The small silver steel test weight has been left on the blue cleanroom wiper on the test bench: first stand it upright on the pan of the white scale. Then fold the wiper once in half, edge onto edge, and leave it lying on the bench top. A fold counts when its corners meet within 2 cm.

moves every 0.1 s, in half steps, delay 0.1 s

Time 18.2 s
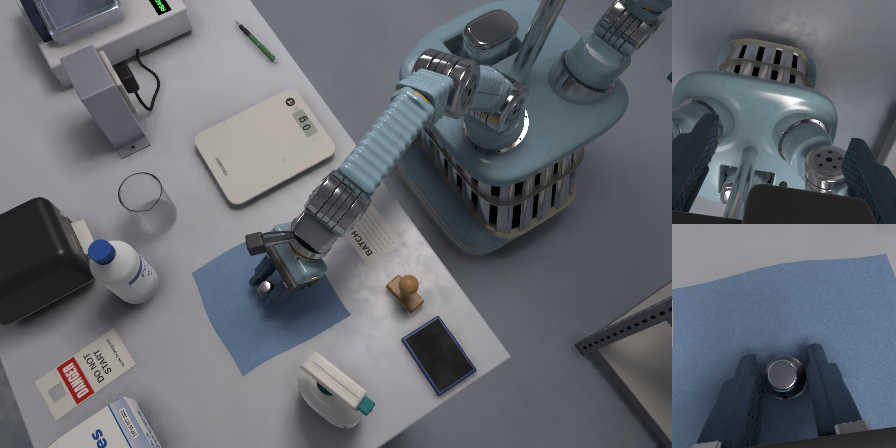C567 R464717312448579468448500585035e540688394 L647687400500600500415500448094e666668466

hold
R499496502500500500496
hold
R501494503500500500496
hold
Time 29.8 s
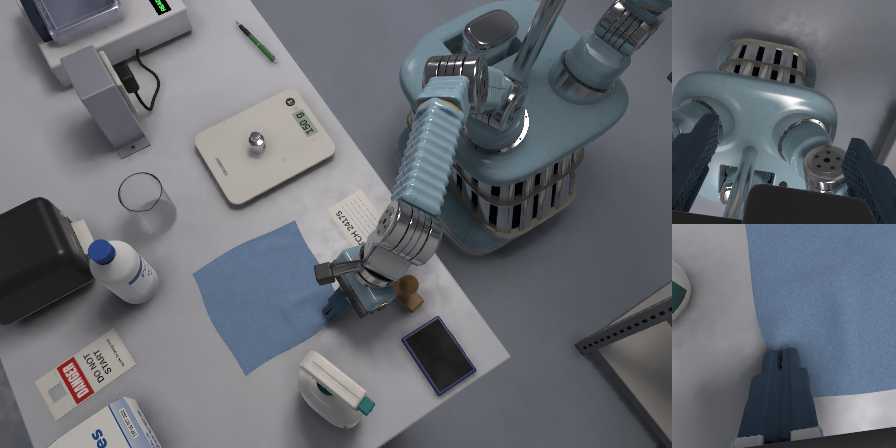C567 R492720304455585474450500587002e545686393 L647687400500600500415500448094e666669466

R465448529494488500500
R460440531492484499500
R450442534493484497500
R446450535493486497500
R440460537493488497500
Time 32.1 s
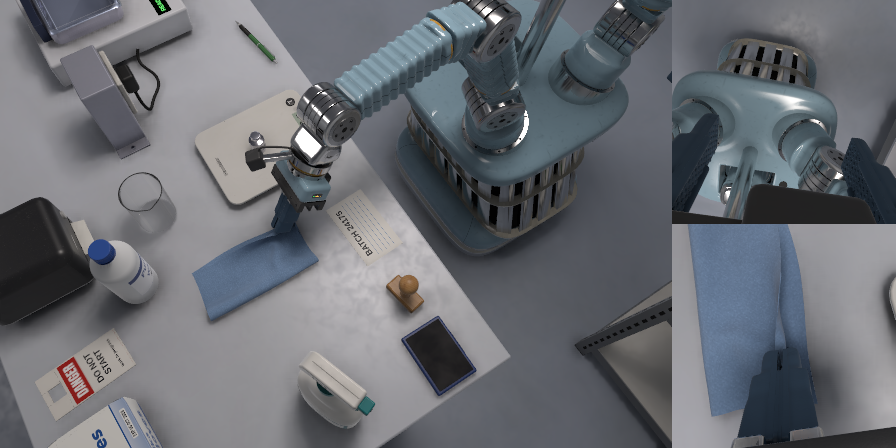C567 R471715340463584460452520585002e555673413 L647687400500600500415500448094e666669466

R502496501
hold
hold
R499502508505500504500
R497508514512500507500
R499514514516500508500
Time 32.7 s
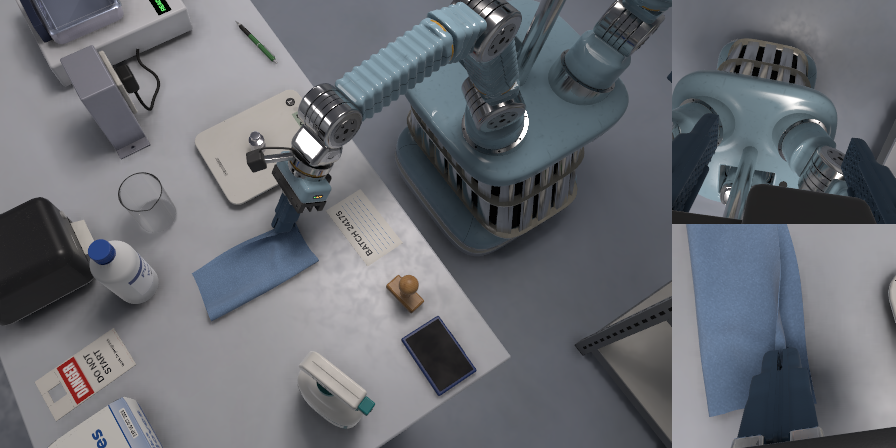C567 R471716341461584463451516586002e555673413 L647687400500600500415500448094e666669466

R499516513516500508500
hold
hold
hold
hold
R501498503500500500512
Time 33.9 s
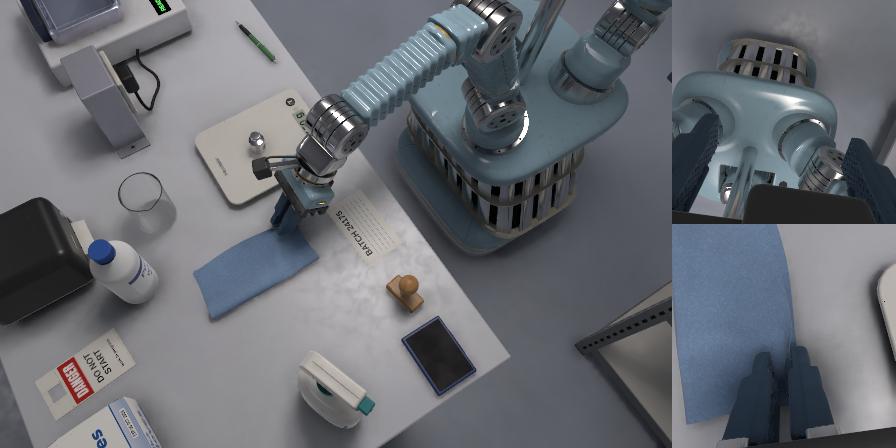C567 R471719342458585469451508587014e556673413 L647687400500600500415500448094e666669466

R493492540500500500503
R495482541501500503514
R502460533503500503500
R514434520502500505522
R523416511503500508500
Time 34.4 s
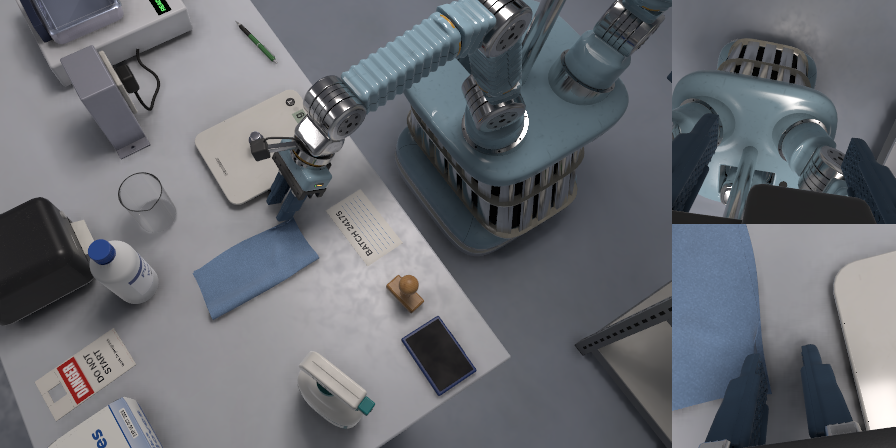C567 R470714350457585470451506587035e560671415 L647687400500600500415500448094e666669466

R531412508503500508537
R540414507503500508500
R545422507502500505530
R543434506503500503500
R533450504
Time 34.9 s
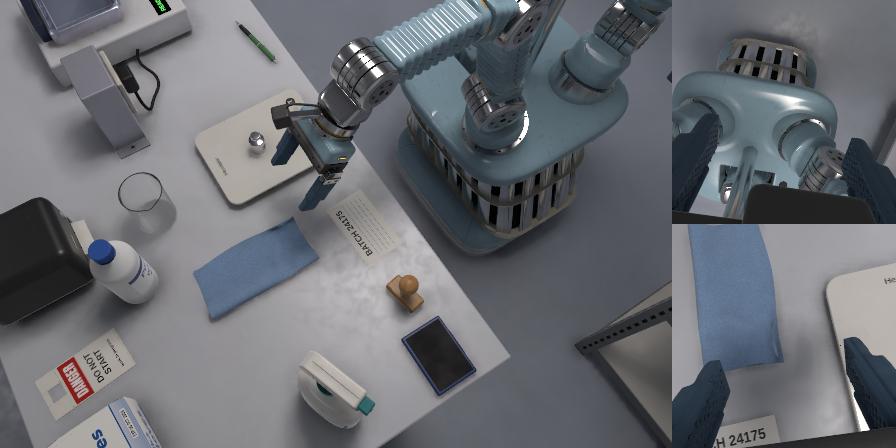C567 R479695352452583472450501587094e566669417 L647687400500600500415500448094e666669466

R518470503
hold
R501498503500500500500
hold
hold
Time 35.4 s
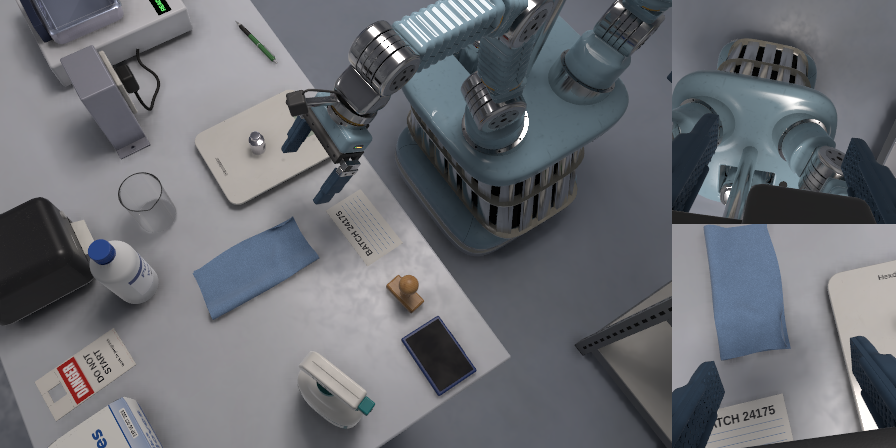C567 R482690352452583473451500587094e567669417 L647687400500600500415500448094e666669466

hold
hold
hold
hold
hold
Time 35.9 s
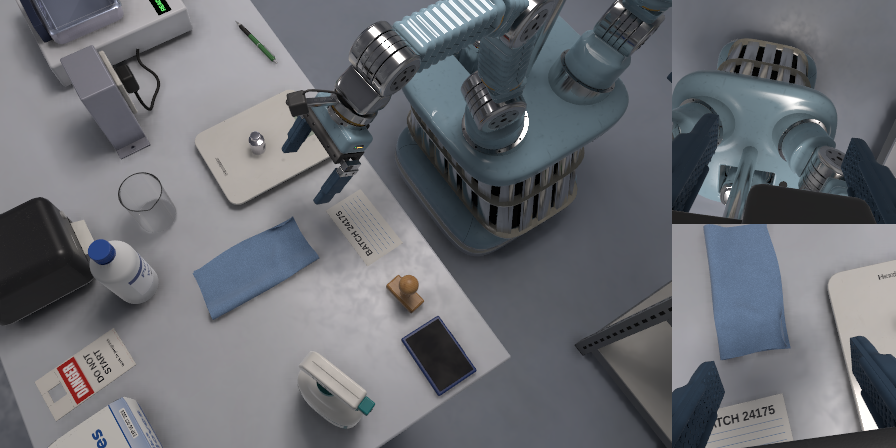C567 R482690352452583473451500587094e567669417 L647687400500600500415500448094e666669466

hold
hold
hold
hold
hold
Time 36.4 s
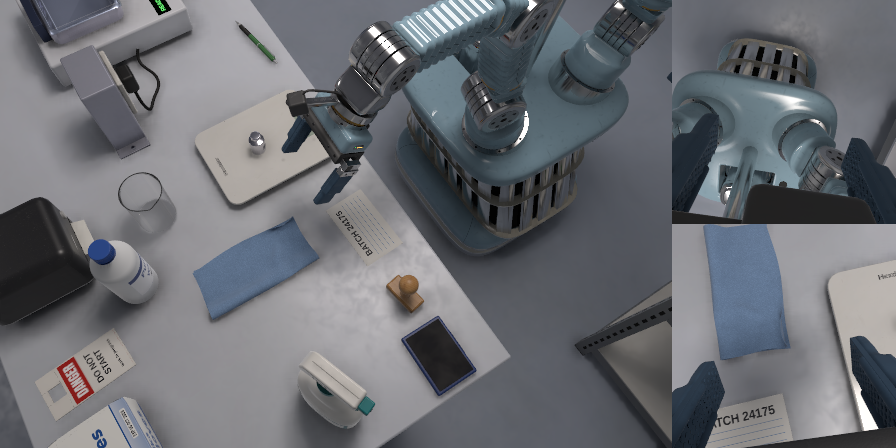C567 R482690352452583473451500587094e567669417 L647687400500600500415500448094e666669466

done
